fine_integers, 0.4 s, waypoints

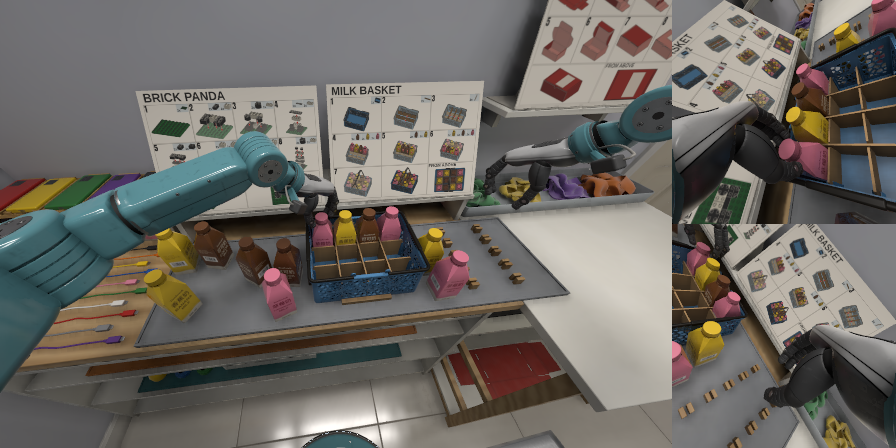R 491 -440 223, 0 0 -100, 94 34 0, 43, tips 15 18 125, 21 76 125, 4 76 125. L 575 -50 146, 4 -1 -100, -59 81 -3, 39, tips 15 -20 124, 21 -75 126, 4 -73 126. Camera 170 -14 514, 71 -13 -69, -18 -98 0
49076,-43975,22253,18031,25713,41,4346,1478,1755,12470,2055,7571,12539,404,7632,12539,57494,-4971,14623,-9671,29542,-360,3929,1491,-2002,12423,2101,-7522,12569,401,-7340,12559

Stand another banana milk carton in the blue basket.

49037,-43616,22208,17862,25830,42,4395,1471,1661,12470,2106,7663,12538,402,7625,12542,57491,-4973,15018,-9671,29542,-360,4427,1496,-1675,12421,2108,-7617,12565,404,-7622,12557
